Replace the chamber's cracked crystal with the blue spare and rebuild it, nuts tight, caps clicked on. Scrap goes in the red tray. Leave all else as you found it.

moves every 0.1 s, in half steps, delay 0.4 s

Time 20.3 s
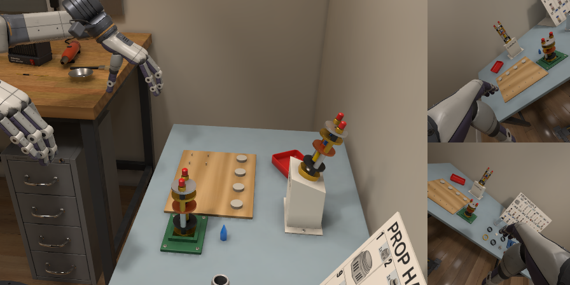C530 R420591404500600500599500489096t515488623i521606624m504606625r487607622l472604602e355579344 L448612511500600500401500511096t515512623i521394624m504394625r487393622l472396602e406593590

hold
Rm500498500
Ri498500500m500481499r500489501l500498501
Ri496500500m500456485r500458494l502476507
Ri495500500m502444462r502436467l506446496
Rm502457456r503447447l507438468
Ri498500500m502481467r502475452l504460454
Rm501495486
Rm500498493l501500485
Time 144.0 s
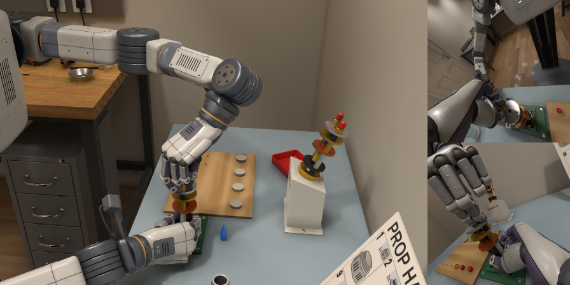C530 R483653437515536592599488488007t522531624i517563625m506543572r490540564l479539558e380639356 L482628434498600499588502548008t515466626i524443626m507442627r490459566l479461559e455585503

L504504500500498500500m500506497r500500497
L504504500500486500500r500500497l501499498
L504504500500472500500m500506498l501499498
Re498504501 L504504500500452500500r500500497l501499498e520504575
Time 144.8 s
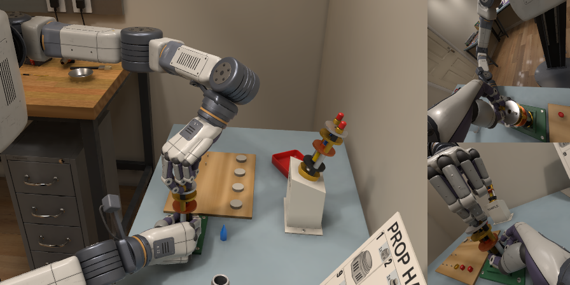C530 R483653437515536592599488488007t522531624i517563625m506543572r490540564l479539558e380639356 L482628434499600499578501563005t514464624i524444626m506443626r491459560l479460555e458586512

L504504498498400501500i498509496e495434574
L504504498498408501500
L504504498498416501500t503486495i499507497m500508496r500499499l500499499
L504504498499420503500t503488496i499506498m500507497e480406497
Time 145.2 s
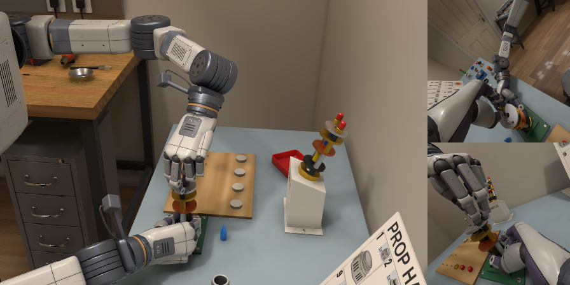C530 R483653437515536592599488488007t522531624i517563625m506543572r490540564l479539558e380640355 L482629434500600498527501596005t514463624i524444626m506443626r490459557l479459552e460583532

L504504498499424503500t505488496r500498499e479416481
L504504498501424502500i498507498e488456477
L504504498501420502500t504486495i498508497m500508496e501502475
L504504498500408500500t503484495i497509497m500509496
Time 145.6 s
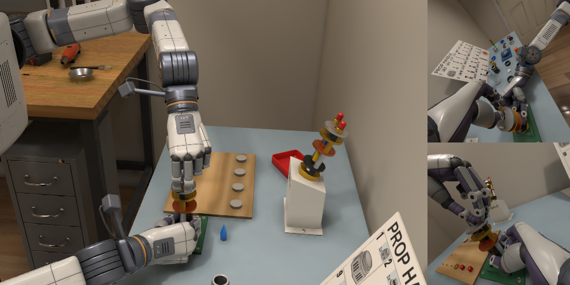C530 R483653437515536592599488488007t522531624i517563625m506543572r490540564l479539558e380640355 L482629434501600498468502595004t513463624i524444625m506443626r490458556l478458551e457566537

L503504496500398500500t503484494i497510496
L503504496500394500500m499509496
L504504495500392500500e491510408
L504504495500396500500e502556416
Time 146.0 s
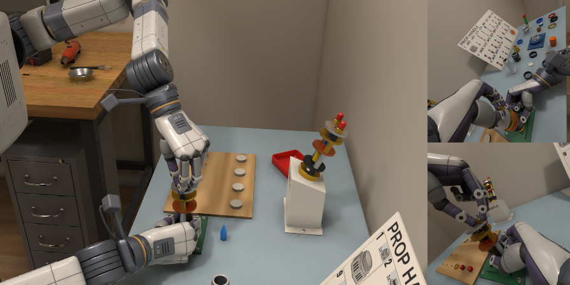C530 R483653437515536592599488488007t522530624i517563625m506543572r490540564l479539558e380639355 L482629434501600499423502564005t515463624i524444626m507444626r490457556l478458551e456561531

L504504495500402500500e507590420
L504504498501412502500e500584428
L504504498501426502500
L504504498501446502500
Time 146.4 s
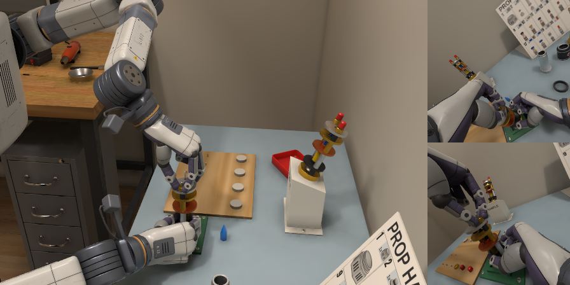C530 R483653437515536592599488488007t522531624i517563625m506543572r490540564l479539558e380639355 L482628434503600500400503497005t514464624i523444625m506444626r490457556l478458551e455563515

L504504498501466502500t503488496i499507497m500505497
L504504498499484503500
hold
L504504498500500500500m500506498
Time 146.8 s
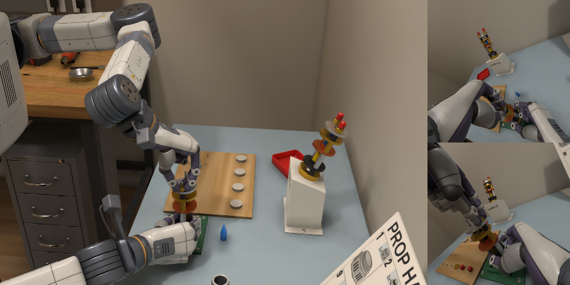C530 R483653437515536592599488489007t522531624i517563625m506543572r490540564l479539558e380639355 L482628434502600501415503448005t515464624i523444625m506444626r490457556l478458551e454574502

hold
Lt502491497i499506498m500505498
L504504498500502500500t501496499i499502499m500502499
L504502498500506500500t500501500i500499500m500499500
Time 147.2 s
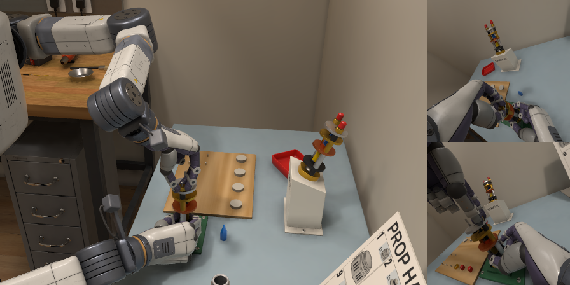C530 R483653437515536592599488488007t522531624i517563625m506543572r490540564l479539558e380639355 L482629434502600501419502442005t515464624i524444625m506444625r490457556l478458551e453575501

L504502498500518500500t500503500i500497500m500497500
L504500500501534502500t500505500i500496500m500496500
L504498500501558502500t500504500
L504498500499578503500t500502500e524504578
